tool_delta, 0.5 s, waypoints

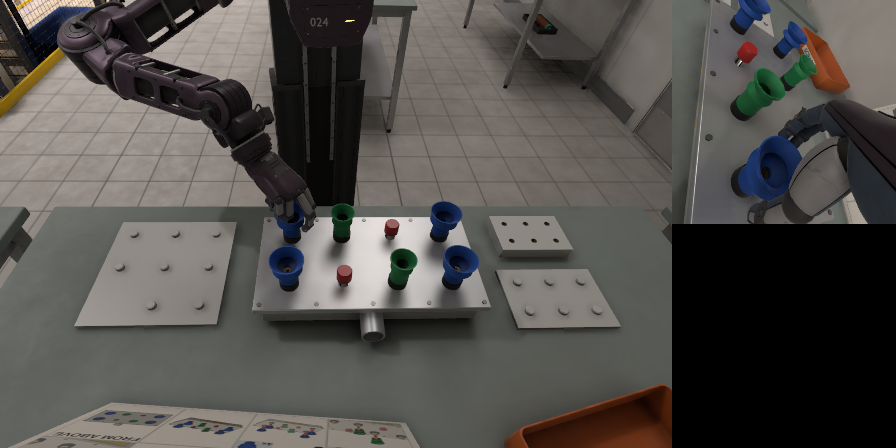R -65 465 441, 1 100 -8, 84 -6 -55, 62, tips 13 2 104, 20 77 105, 5 77 106, -8 34 55, -18 34 48. Base. Camera 583, 2 74 67, 100 -3 0

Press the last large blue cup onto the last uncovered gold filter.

R495504430505506500501t500500500i500500500m500500500r500500501l501499502 B500500500
